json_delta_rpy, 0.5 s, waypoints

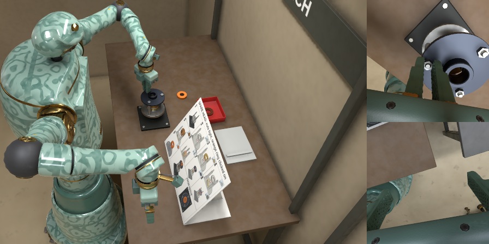R 330 -465 319, 0 0 -100, 0 -100 0, 110. L 354 214 161, -1 0 -100, 62 -78 -1, 12. Base. Camera 321 -1011 1290, 12 66 -74, 99 -12 5

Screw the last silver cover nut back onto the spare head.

{"right": {"position": {"x": -0.1, "y": -0.4, "z": -0.2}}, "left": {"position": {"x": -0.4, "y": -0.5, "z": -0.5}, "rotation": {"roll": -0.4, "pitch": -0.4, "yaw": -63.2}, "grip": 0.08}}
